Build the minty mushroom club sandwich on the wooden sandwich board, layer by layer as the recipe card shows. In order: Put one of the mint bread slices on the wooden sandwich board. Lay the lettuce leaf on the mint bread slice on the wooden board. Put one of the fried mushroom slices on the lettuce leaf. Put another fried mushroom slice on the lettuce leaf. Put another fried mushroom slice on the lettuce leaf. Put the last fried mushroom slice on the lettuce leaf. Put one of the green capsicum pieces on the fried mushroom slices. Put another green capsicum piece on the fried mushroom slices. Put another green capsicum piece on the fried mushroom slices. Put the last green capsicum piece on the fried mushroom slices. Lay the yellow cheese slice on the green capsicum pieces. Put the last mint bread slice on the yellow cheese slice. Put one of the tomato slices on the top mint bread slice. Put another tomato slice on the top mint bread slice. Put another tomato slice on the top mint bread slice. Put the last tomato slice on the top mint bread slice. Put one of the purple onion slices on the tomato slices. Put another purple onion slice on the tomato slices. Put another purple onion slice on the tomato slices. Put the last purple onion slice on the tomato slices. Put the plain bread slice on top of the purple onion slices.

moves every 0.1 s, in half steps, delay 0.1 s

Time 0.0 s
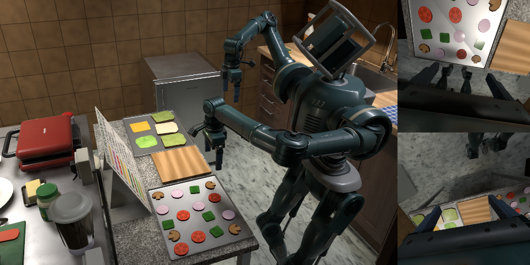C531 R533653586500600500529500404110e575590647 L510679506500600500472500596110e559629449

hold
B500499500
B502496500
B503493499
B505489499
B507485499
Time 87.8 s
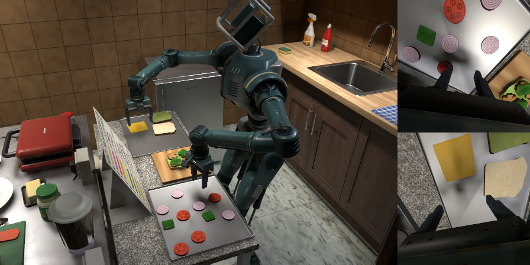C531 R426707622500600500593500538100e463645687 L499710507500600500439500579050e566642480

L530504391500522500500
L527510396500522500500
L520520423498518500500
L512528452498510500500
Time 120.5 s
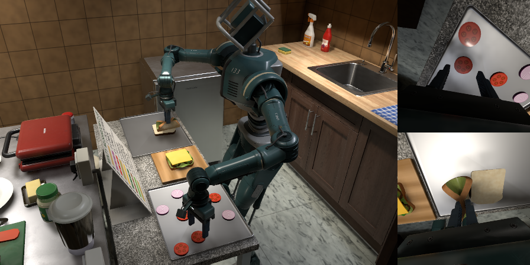C531 R461703616500600500460500592011e464641690 L496716457500600500437500578062e566647480

R527486396498504500500
R525486396500504500500
R527486396500504500500
R528490393
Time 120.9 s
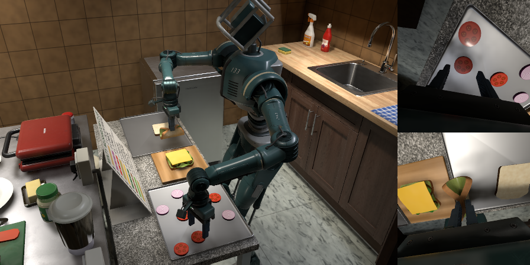C531 R467701594500600500463500593011e461641669 L496717457500600500437500578062e566647480

R532494393498504500500
R533500399498504500500
R528504408
R521508431500502500500
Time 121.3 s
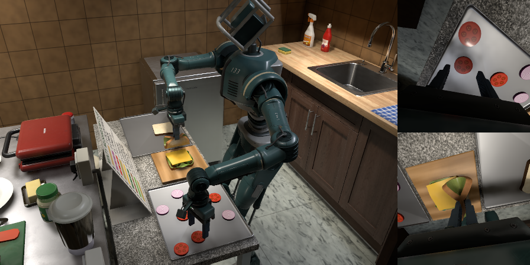C531 R474699572501600500466500594011e464641646 L496717457500600500437500578062e566647480

R512512456
R505512479
R499510494
R498508500
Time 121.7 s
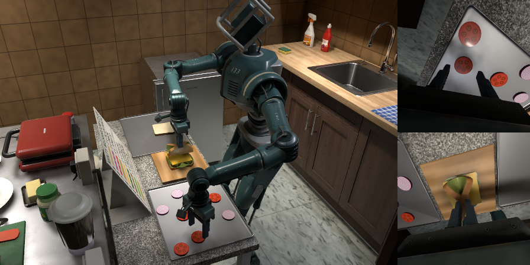C531 R477701561501600501467500594011e468642635 L496717457500600500437500578062e566647480

R498506502
hold
hold
hold
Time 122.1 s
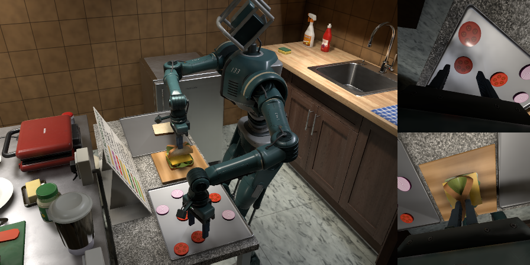C531 R477702561501600500467500594011e468643636 L496717457500600500437500578062e566647480

R500514500
R500526500498500500514
R498526500
R498516500500500500527
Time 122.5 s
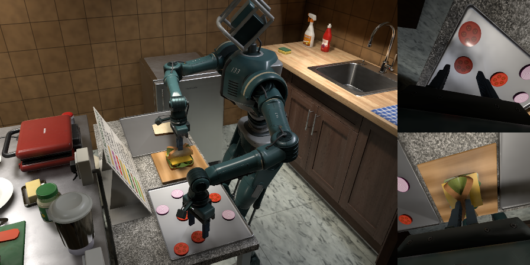C531 R477705561501600500467500594013e468645636 L496717457500600500437500578062e566647480

R498512502
R500510502500500500524
R498508502
R498508500500500500520
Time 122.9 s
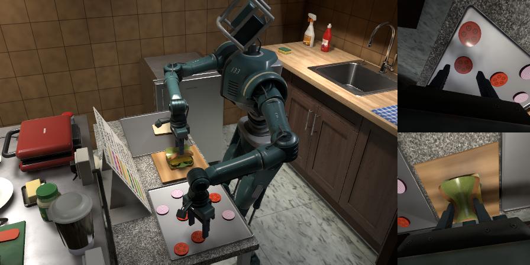C531 R476708562501600500467500594049e468646636 L496717457500600500437500578062e566647480

hold
R500504500500500500519
R500504500
R500504500500500502520
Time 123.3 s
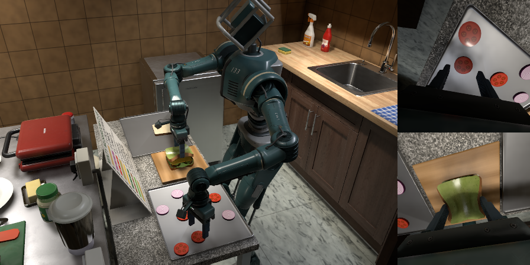C531 R476709562501600500467500594077e468647636 L496717457500600500437500578062e566647480

R500504500
R502502500500500500519
R502502500
hold
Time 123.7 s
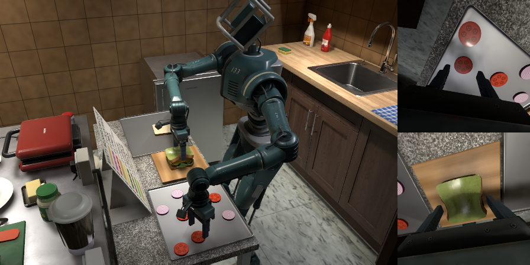C531 R476710562500600500467500594106e468647636 L496717457500600500437500578062e566647480

hold
hold
hold
R500490500 L500500500500492500500
R500480502 L500500500500484500500
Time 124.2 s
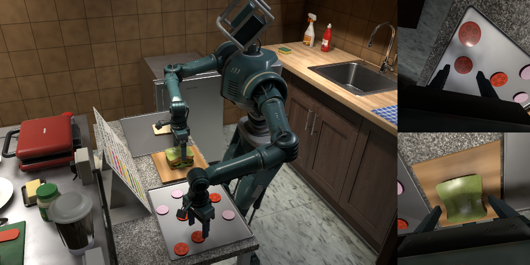C531 R476710562500600500467500594110e468647636 L496717457500600500437500578062e566647480

R496468513 L498498500500480500500
R492464527 L498498500500478500500
R487470556 L498498500500480500500
R481480583 L500500500500486500500
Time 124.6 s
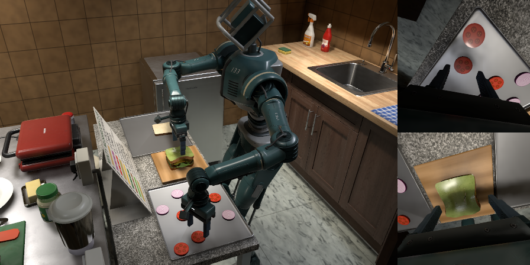C531 R475703566500600500467500594110e467644639 L496716457500600500426500568062e566648480

R477486598 L500500500
R473488602
R475490602
R475490602
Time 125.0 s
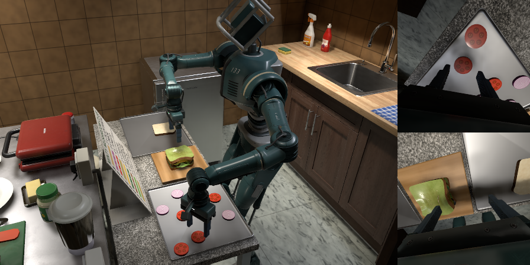C531 R470700586500600499467501594110e462642658 L496716457500600501423500564062e566648480

R477490600
R475488600
R475490600
R476490596
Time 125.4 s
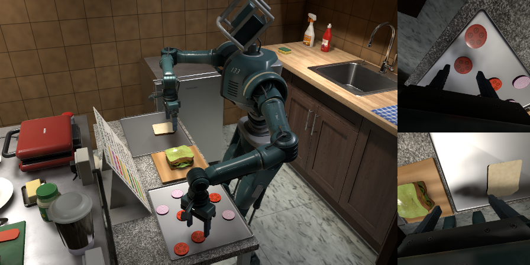C531 R465698607500600499467501594110e461640680 L496716457500600501423500564062e566648480

R482492577
R487494556
R494498529
hold
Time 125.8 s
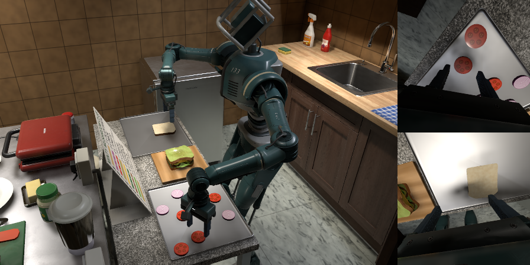C531 R461697622500600499467501594110e466640696 L496716457500600501423500564062e566648480

R500500500
hold
L500504500
L500522500
L500540500
L502544500
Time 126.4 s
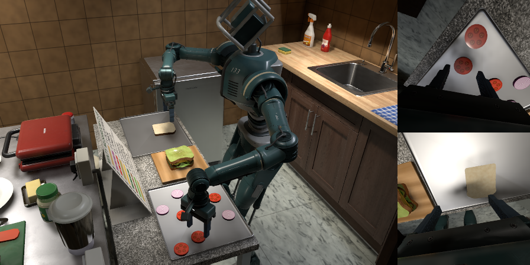C531 R461697622500600500467500594110e466639697 L496718457500600500423500564062e565648480

L502536500498498500500
L502522500
hold
hold
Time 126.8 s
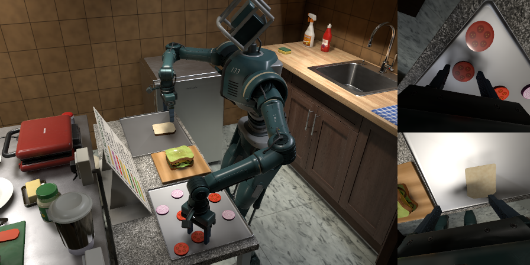C531 R461697622500600500467500594110e466639697 L496725457500600500423500564063e564650481

L500504500500500500485
hold
hold
hold
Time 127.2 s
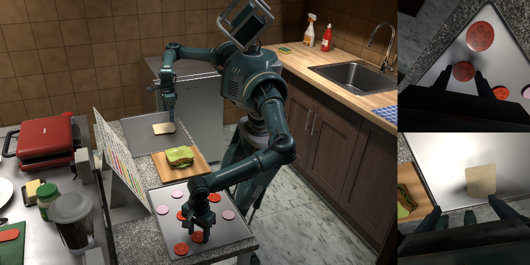C531 R461697622500600500467500594110e466639697 L496725457500600500423500564049e564650481

L500504500500500500497
hold
hold
L500492500
L498478502
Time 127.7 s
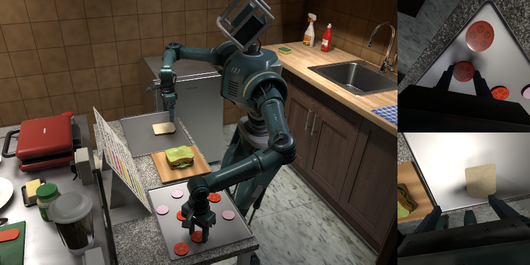C531 R461697622500600500467500594110e466639697 L496725457500600500423500564046e564650481

L496462515
L494456533500498500500
L486462562500496500500
L479472587500494500500
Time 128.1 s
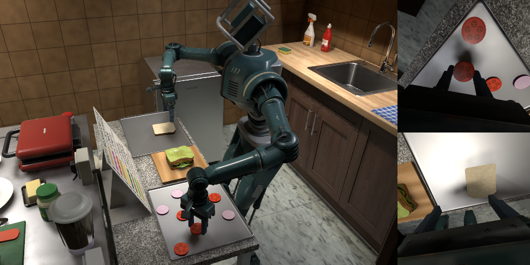C531 R461697622500600500467500594110e466639697 L495718461500600500422500563046e566648480

L475478602502492500500
L475480602502492500500
L475480604500494500500
L474480606500494500500
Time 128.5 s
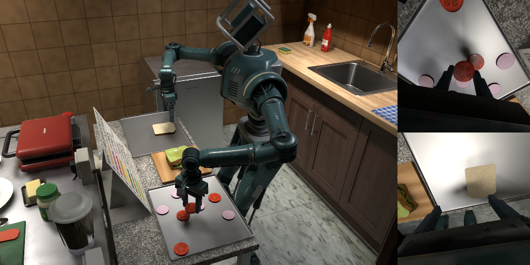C531 R461697622500600500467500594110e466639697 L490713482500600500419500559046e565648480

L474480606502492500500
L476480606502492500500e454514506
L475482602500492500500e447514509
L475484602500492500500
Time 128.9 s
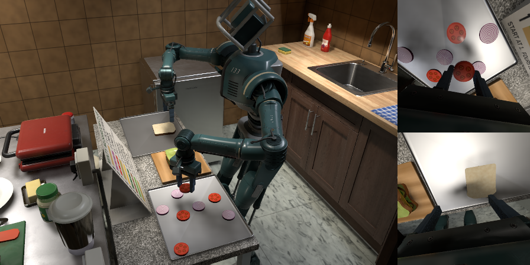C531 R461697622500600500467500594110e466639697 L484709505500600500416500555046e557651481

L475486604502494500500
L471484605502494500500
L471482605500492500500
L474484606500492500500
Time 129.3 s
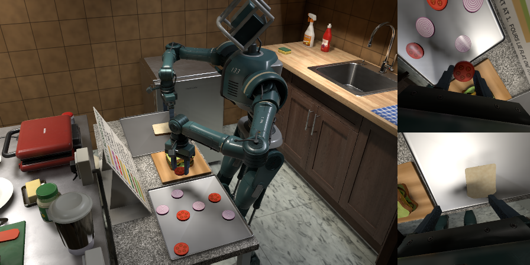C531 R461697622500600500467500594110e466639697 L478705526500600500413500550046e544656485

L478484606502494500500
L479488600502494500500
L482496579500494500500
L487508556
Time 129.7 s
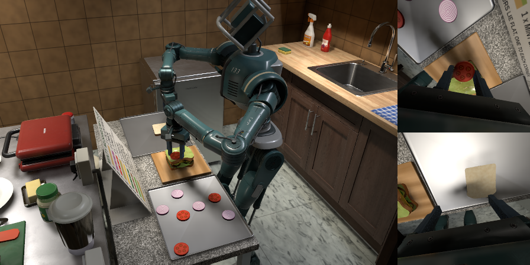C531 R461697622500600500467500594110e466639697 L473702548500600500411500546046e527660493

L494514529
L497514510
L500510502
L502506502
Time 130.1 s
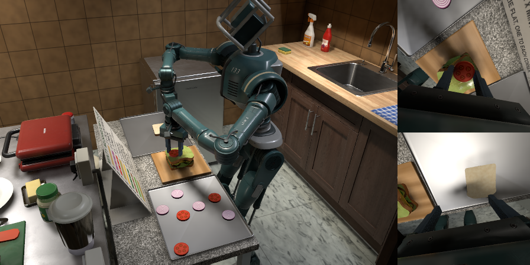C531 R461697622500600500467500594110e466639697 L472705553500600500411500545046e521662497

hold
hold
L500500498
hold
hold
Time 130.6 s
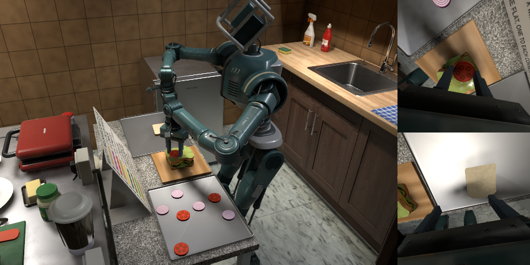C531 R461697622500600500467500594110e466639697 L472705553500600500411500545046e521662497

hold
L500514500
L502526500
L502528502
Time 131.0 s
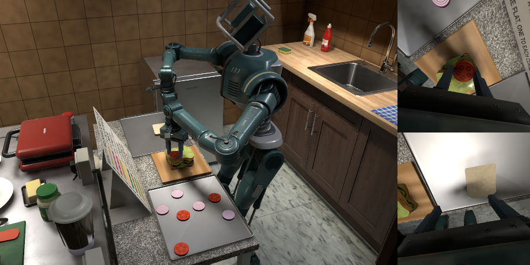C531 R461697622500600500467500594110e466639697 L472707553500600500411500545046e522663497

L502522500500498500510
hold
L500504500
hold
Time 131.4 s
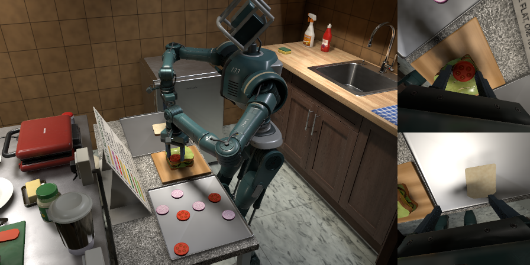C531 R461697622500600500467500594110e466639697 L473711553500600500410500544056e523665498

hold
hold
L500490500
L502478500
L513472488
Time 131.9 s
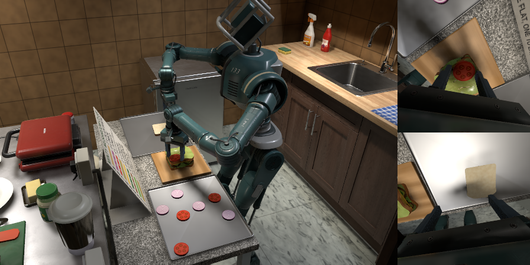C531 R461697622500600500467500594110e466639697 L472710553500600500410500544056e522664498

L525476473500500500506
L541486446
L555496428
L564502419
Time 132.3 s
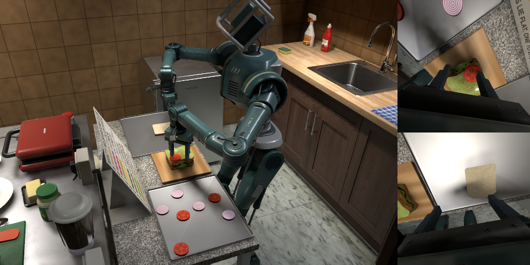C531 R461697622500600500467500594110e466639697 L479706546500600500410500544062e528661493

L568504418
L568506420
L566508419
L564512419500498500500
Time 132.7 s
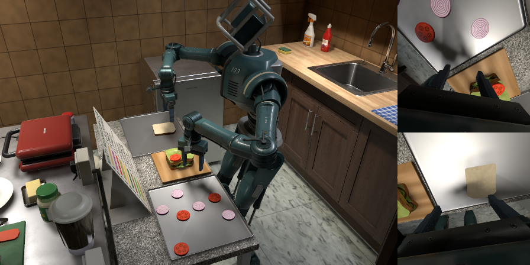C531 R461697622500600500467500594110e466639697 L493707529500600500410499544062e550655483

L564516419
L564518421
L563520425
L547526443
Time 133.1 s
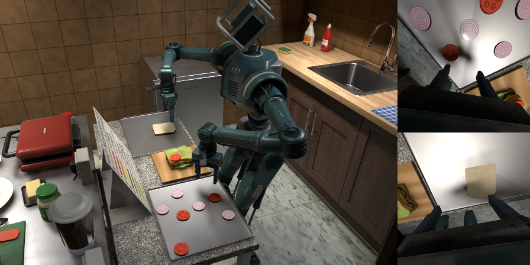C531 R461697622500600500467500594110e466639697 L507710512499600500410499543062e572644480

L530530464
L512526482
L503518494
L500510500
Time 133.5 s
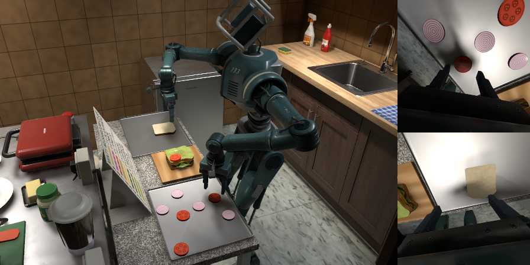C531 R461697622500600500467500594110e466639697 L512715505500600500410499543062e581638481

L502506502
hold
hold
hold
L500520500
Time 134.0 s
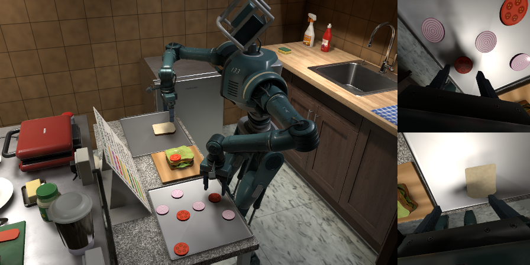C531 R461697622500600500467500594110e466639697 L513717505499600500410499543062e580638481

L500540502
L502546502
L500536500
L500520500
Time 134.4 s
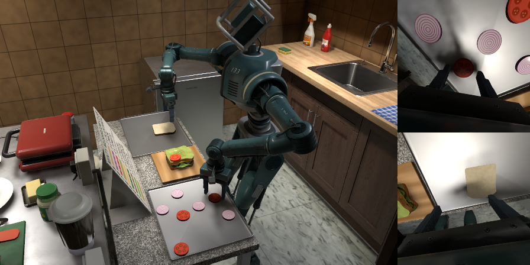C531 R461697622500600500467500594110e466639697 L513723506500600500410500543062e579640481

hold
hold
L500502500500500500485
hold
hold
